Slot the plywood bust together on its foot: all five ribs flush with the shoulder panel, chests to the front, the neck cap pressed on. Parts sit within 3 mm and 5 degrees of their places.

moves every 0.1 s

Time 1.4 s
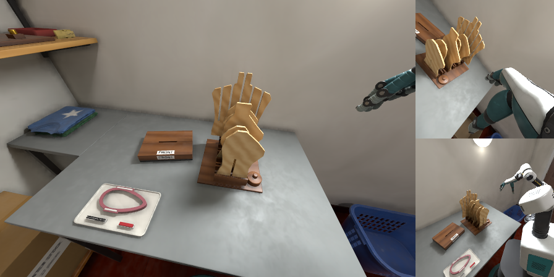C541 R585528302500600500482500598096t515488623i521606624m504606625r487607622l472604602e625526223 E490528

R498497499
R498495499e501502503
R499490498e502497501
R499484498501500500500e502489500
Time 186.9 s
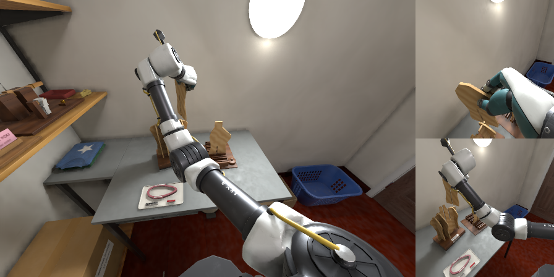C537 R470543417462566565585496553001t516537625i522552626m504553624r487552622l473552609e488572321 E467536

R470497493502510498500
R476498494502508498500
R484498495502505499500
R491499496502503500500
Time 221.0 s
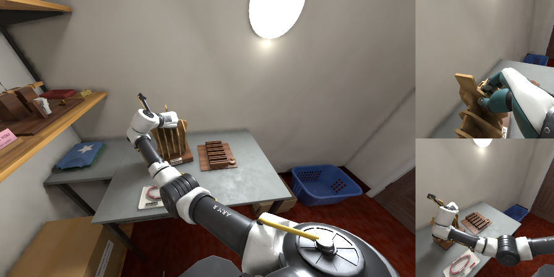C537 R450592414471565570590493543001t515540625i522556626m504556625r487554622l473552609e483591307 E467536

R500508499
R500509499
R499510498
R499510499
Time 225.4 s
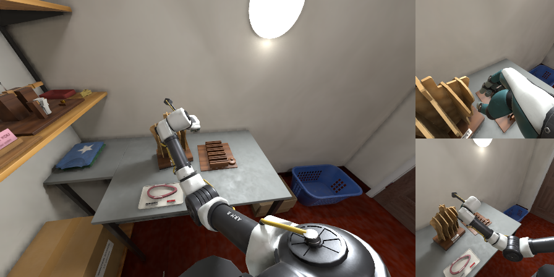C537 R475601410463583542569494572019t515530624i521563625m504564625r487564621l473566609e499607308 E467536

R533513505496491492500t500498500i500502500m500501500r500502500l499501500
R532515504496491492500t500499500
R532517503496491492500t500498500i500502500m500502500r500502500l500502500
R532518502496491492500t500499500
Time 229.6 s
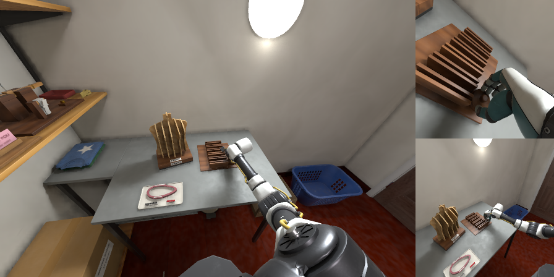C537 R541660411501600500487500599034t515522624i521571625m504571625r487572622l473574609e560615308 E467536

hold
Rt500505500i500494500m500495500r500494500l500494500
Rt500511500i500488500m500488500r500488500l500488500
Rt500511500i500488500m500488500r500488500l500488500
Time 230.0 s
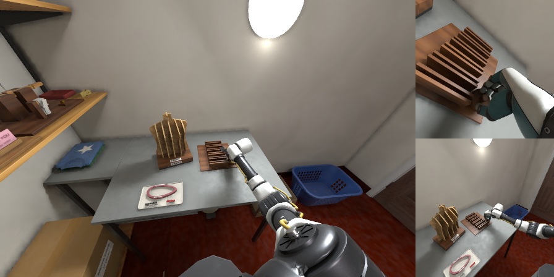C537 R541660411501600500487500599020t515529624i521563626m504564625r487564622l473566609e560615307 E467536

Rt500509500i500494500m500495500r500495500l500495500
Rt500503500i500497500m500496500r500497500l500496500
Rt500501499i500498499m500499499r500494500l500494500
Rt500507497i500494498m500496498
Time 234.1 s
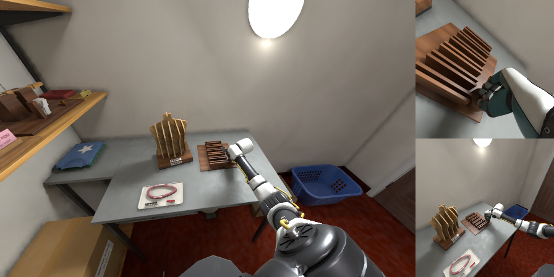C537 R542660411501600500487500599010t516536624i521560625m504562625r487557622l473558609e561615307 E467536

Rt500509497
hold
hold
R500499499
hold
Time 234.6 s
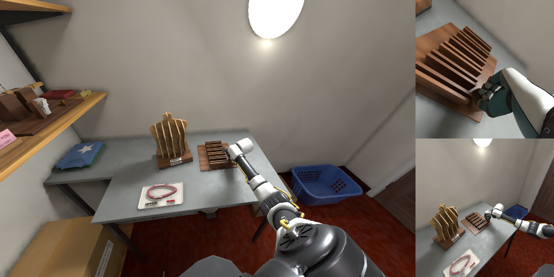C537 R542660411501600500487500599010t515536624i521560625m504561625r487556622l473558609e561615307 E467536

hold
R500497499
R499495499
R499491499m501496499
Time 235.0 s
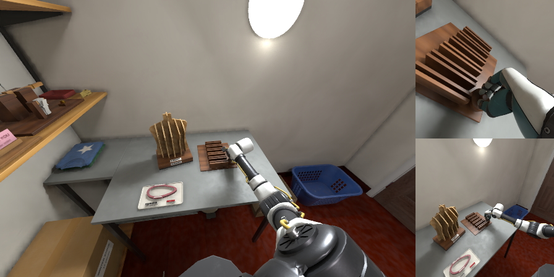C537 R542660411501600500487500599009t515536624i521560625m503561625r487556622l473558609e561615307 E467536

R499486500
R500480499
R500474499
R502469499
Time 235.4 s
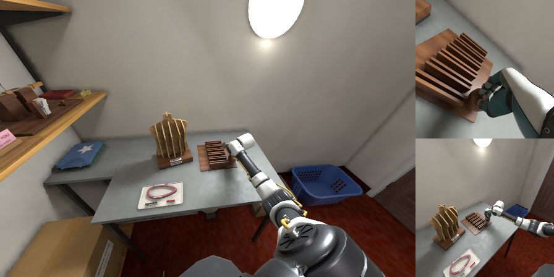C537 R542652411501600501487500599010t515536624i521560625m504562625r487556622l473558609e564613308 E467536

R502466499
R500464499
R498465499
R497470499
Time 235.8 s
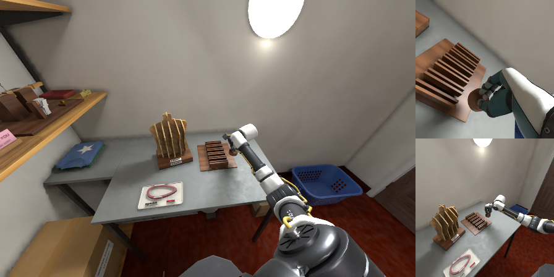C537 R542638411501600501487499599010t515536624i521560625m504562625r487556622l473558609e567609311 E467536

R498478498
R499487498
hold
hold
hold
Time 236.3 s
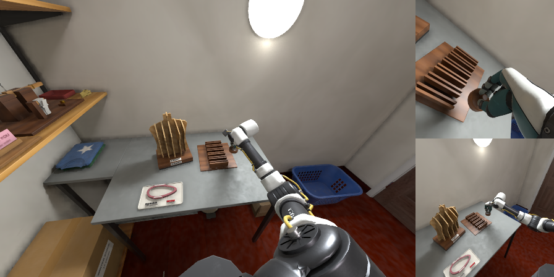C537 R542634411501600500487500599010t515536624i521560625m504562625r487556622l473558609e568607312 E467536

R498491499500499500500
R495484499499499499500
R488477500499499499500
R480474500499498499500
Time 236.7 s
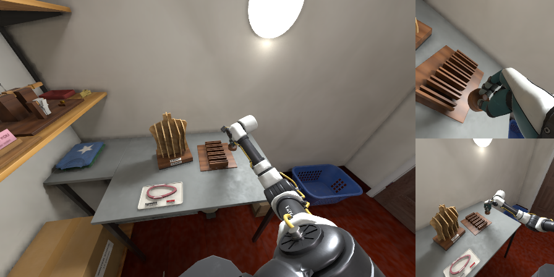C537 R538628411501600499485501599010t515536624i521560625m504562625r487556622l473558609e565606314 E467536

R475472501500498499500
R472474500500498499500
R470474499500498500500
R469474498500498500500
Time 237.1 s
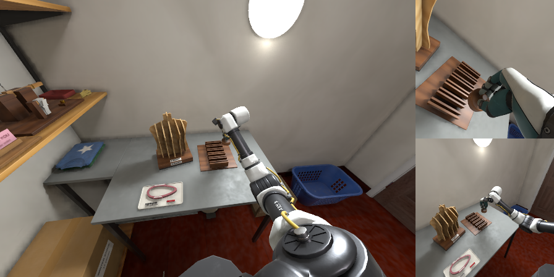C537 R527618412502600499482501598010t515536624i521560625m504562625r487556622l473558609e554606319 E467536

R468474499500498500500
R468475500500497501500
R468476500
R467475499500498501500
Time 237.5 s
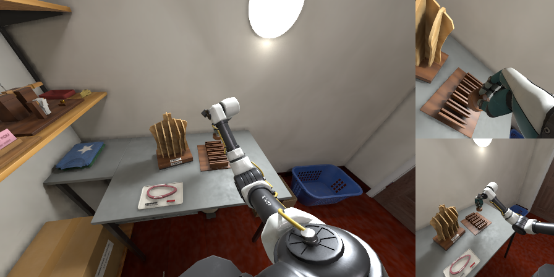C537 R514608412501600499479501598010t515536624i521560625m504562625r487556622l473558609e539603324 E467536

R468475499500498500500
R468476500501497500500t501508498i499494498m500495498
R468477499
R468477498500498501500
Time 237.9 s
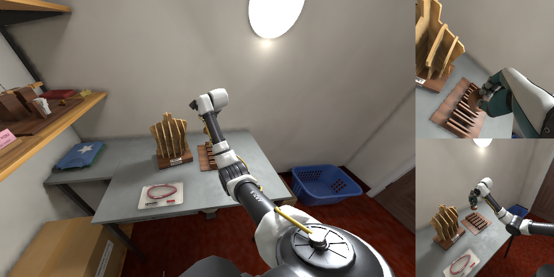C537 R501599412501600499476501597010t515536624i521559625m504561625r487556622l473558609e525598326 E467536

R468477497500498501500
R468478496500497500500
R468479495501497500500
R469478495
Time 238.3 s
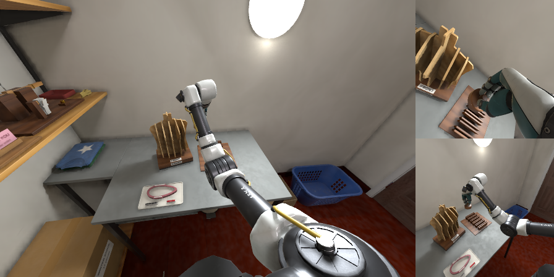C537 R488591411500600500473500596009t516536624i521559625m504561625r487556622l473558609e513591327 E467536

R469478495501498501500
R468478496501497501500
R469478495t500508497i500495498
R469476494501498500500
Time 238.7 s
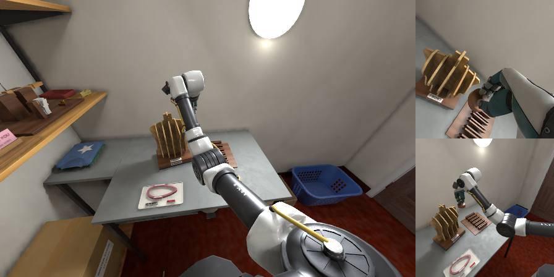C537 R475582410499600500470499595009t515536624i521559625m504561625r487556622l473558609e503583327 E467536

R469476494501498500500
R468476494501497500500t500509498
R472479494
R478483494501498500500
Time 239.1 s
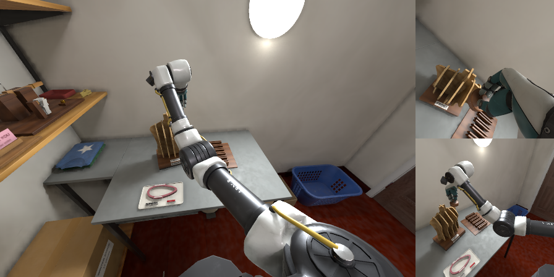C537 R464575408500600501467499594009t515536624i521559624m504561625r487556622l473558609e495574326 E467536

R483487495
R489490497501499500500
hold
R498497498
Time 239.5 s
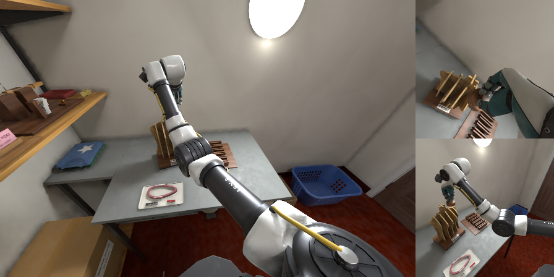C537 R459571408500600502465498594009t515536624i521559624m504561625r487556622l473558609e492570325 E467536

Rt500508497i499496499
Rt500507497m500497498
hold
B503500501
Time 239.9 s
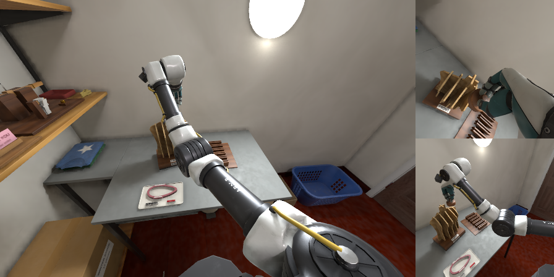C537 R459571408499600502465498594010t515535624i521559625m504561624r487556622l473558609e492570325 E467536

Rt500509498m501496499 B511499502
B521497505
B528496507
Rt500509497 B532496507
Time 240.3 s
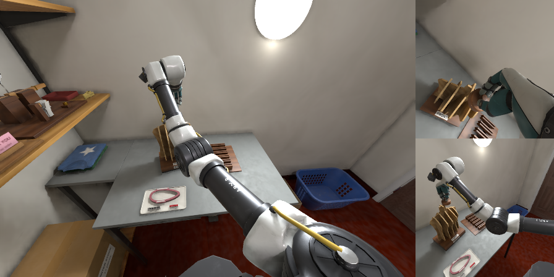C537 R459571408499600502465498594010t515536624i521559625m504561625r487556622l473558609e492570324 E467536

B530496506
Rt500508497 B522497505
B512499503
R503493492
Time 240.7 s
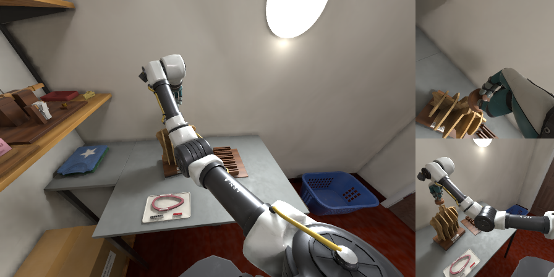C538 R459571406499600502465498594010t515536624i521559625m504561625r487556622l473558609e493570322 E467536

hold
hold
hold
hold
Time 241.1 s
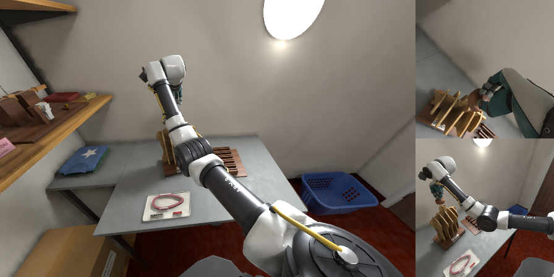C537 R459571408499600502465498594010t515536624i521559625m504561625r487556622l473558609e492570325 E467536

hold
hold
hold
hold
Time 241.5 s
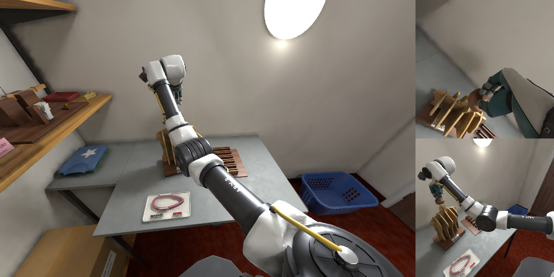C537 R459571408499600502465498594010t515536624i521559625m504561625r487556622l473558609e492570325 E467536

hold
R500500498
R500502498
R501505497
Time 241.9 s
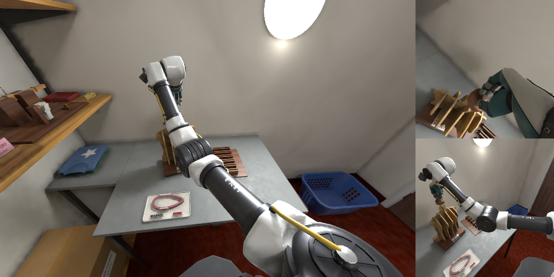C537 R459572407499600502465498594010t515536624i521559625m504561625r487556622l473558609e492571324 E467536

R501507497500500499500
R501508497
R500507498
R500505498
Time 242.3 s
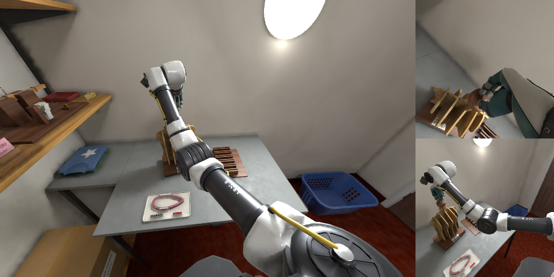C537 R459576407500600502465498594010t515536624i521559625m504561625r487556622l473558609e492574324 E467536

R500503497
R500501497
hold
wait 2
R499499498
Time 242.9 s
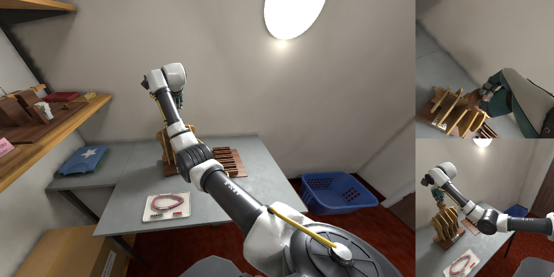C537 R460577407500600502465498594010t515536624i521559625m504561625r487556622l473558609e492575324 E467536

R499500498
R499501498
R500502498
R500503498
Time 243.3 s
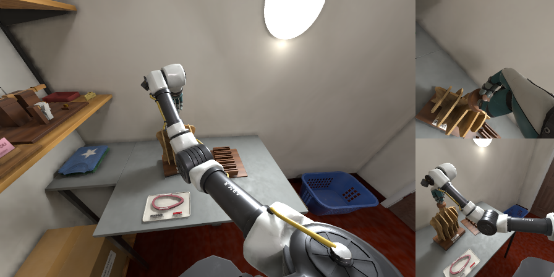C537 R459578407500600502465498594010t515536624i521559625m504561625r487556622l473558609e492576323 E467536

R500503498
R500503498
R500502498
hold
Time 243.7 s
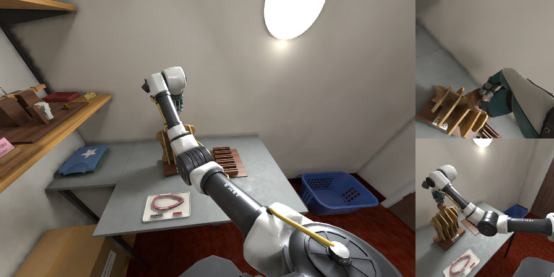C537 R459580407500600502465498594010t515536624i521559625m504561625r487556622l473558609e493577323 E467536

hold
hold
R499500499
R499501500
R499502500
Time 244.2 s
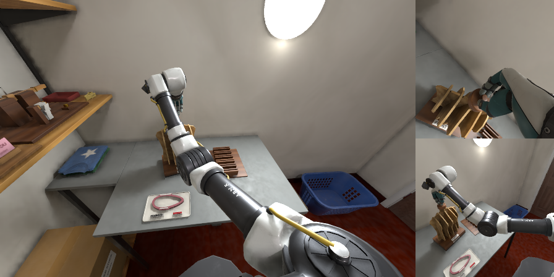C537 R459581407500600502465498594010t515536624i521559625m504561625r487556622l473558609e493578323 E467536

R500502499
R500503499t500509497i500495498m500495498
R500504499t500511497i500494498
R500506499t500513496i500493498
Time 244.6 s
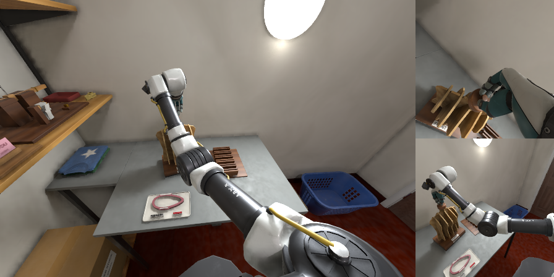C537 R459581408500600503465497594009t515536624i521559624m504561624r487556622l473558609e493578323 E467536

R501507499t500514496m500494498
hold
Rr500499500
hold
Rt500512496
Rt500511497
R500508498t500510497i499494498m501494498
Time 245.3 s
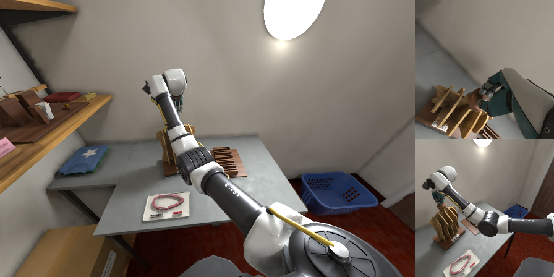C537 R459581408500600503465497594009t515536624i521559625m504561625r487556622l473558609e493578324 E467536

R501509497
R501510497
R501511497t499509497i500494498m500495498
R501512498
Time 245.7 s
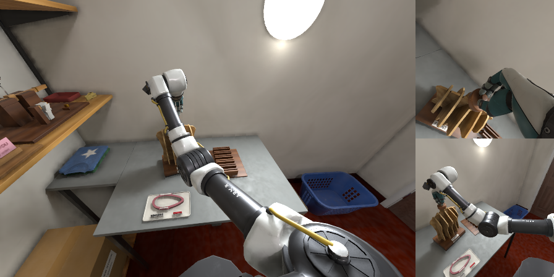C537 R459581407499600503465497594009t515536624i521559625m504561624r487556622l473558609e493579324 E467536

R500513498
Rt501513495m500497499
R500513499t501515495i499494498
Ri499493498
Rt502516495m501496499
hold
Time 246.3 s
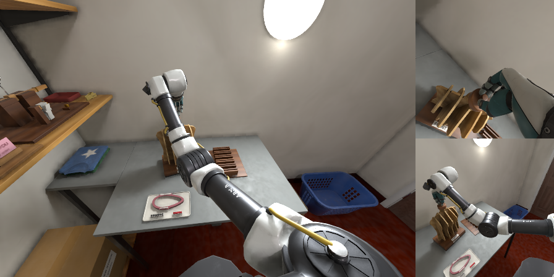C537 R459581407499600504465496594009t515536624i521559625m503561624r487556622l473558609e493579324 E467536

hold
R500511499t501511496i499494498m500497499
R500508499t501508498i499496499m500497500
R500506499t500506498i500497499m500498500
R501504499t501505498i500498499
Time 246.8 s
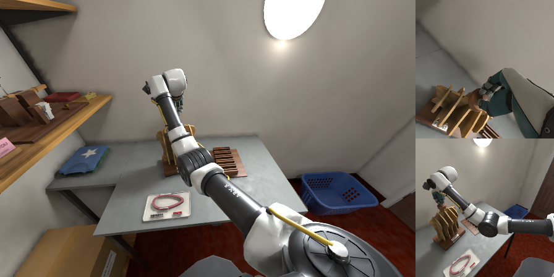C537 R459581407500600503465497594009t515536624i521559625m504561625r487556622l473558609e493579323 E467536

R500501499t500504499m500499500
R500499498t500503499i500499500
R500498498
R500496498t500503499
